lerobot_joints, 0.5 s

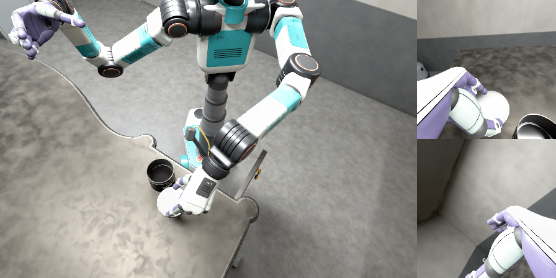R joints -14 48 83 128 92 -61 80, 309 -475 1359, 75 66 7, 65 -75 13, 93, tips 15 -10 122, 21 103 119, 4 105 123, -13 105 119, -28 101 98. L joints 92 -9 -84 48 -92 48 -136, 615 -282 1090, -23 -48 -84, -92 39 3, 29, tips 16 -14 123, 15 -83 123, 7 -32 71, -8 -28 64, -17 -31 56. Torso joints 430. Camera 796 -270 1630, -53 17 -83, 21 98 7
{"right_j1.pos": -14.4, "right_j2.pos": 48.0, "right_j3.pos": 83.3, "right_j4.pos": 128.1, "right_j5.pos": 92.2, "right_j6.pos": -60.5, "right_j7.pos": 80.4, "right_grip.pos": 100, "right_thumb_x.pos": 14.8, "right_thumb_y.pos": -9.7, "right_thumb_z.pos": 122.0, "right_index_x.pos": 21.3, "right_index_y.pos": 103.4, "right_index_z.pos": 119.1, "right_middle_x.pos": 3.9, "right_middle_y.pos": 105.1, "right_middle_z.pos": 122.9, "right_ring_x.pos": -12.6, "right_ring_y.pos": 105.4, "right_ring_z.pos": 119.5, "right_little_x.pos": -28.4, "right_little_y.pos": 101.5, "right_little_z.pos": 98.4, "left_j1.pos": 92.1, "left_j2.pos": -9.2, "left_j3.pos": -83.7, "left_j4.pos": 47.8, "left_j5.pos": -92.0, "left_j6.pos": 48.1, "left_j7.pos": -135.9, "left_grip.pos": 31, "left_thumb_x.pos": 16.4, "left_thumb_y.pos": -13.8, "left_thumb_z.pos": 123.3, "left_index_x.pos": 14.8, "left_index_y.pos": -83.3, "left_index_z.pos": 122.8, "left_middle_x.pos": 7.1, "left_middle_y.pos": -32.1, "left_middle_z.pos": 70.9, "left_ring_x.pos": -7.9, "left_ring_y.pos": -28.4, "left_ring_z.pos": 64.4, "left_little_x.pos": -17.0, "left_little_y.pos": -30.8, "left_little_z.pos": 56.4, "t1.pos": 429.7}

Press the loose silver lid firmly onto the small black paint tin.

{"right_j1.pos": -14.4, "right_j2.pos": 48.0, "right_j3.pos": 83.2, "right_j4.pos": 128.1, "right_j5.pos": 92.2, "right_j6.pos": -60.5, "right_j7.pos": 80.4, "right_grip.pos": 100, "right_thumb_x.pos": 14.8, "right_thumb_y.pos": -9.7, "right_thumb_z.pos": 122.0, "right_index_x.pos": 21.3, "right_index_y.pos": 103.4, "right_index_z.pos": 119.1, "right_middle_x.pos": 3.9, "right_middle_y.pos": 105.0, "right_middle_z.pos": 122.9, "right_ring_x.pos": -12.6, "right_ring_y.pos": 105.3, "right_ring_z.pos": 119.5, "right_little_x.pos": -28.4, "right_little_y.pos": 101.5, "right_little_z.pos": 98.4, "left_j1.pos": 100.0, "left_j2.pos": 2.8, "left_j3.pos": -89.9, "left_j4.pos": 78.7, "left_j5.pos": -106.2, "left_j6.pos": 51.0, "left_j7.pos": -98.9, "left_grip.pos": 15, "left_thumb_x.pos": 18.9, "left_thumb_y.pos": -51.3, "left_thumb_z.pos": 110.8, "left_index_x.pos": 19.2, "left_index_y.pos": -45.8, "left_index_z.pos": 116.2, "left_middle_x.pos": 7.1, "left_middle_y.pos": -31.9, "left_middle_z.pos": 71.2, "left_ring_x.pos": -8.1, "left_ring_y.pos": -28.5, "left_ring_z.pos": 63.6, "left_little_x.pos": -16.6, "left_little_y.pos": -30.8, "left_little_z.pos": 57.0, "t1.pos": 429.7}
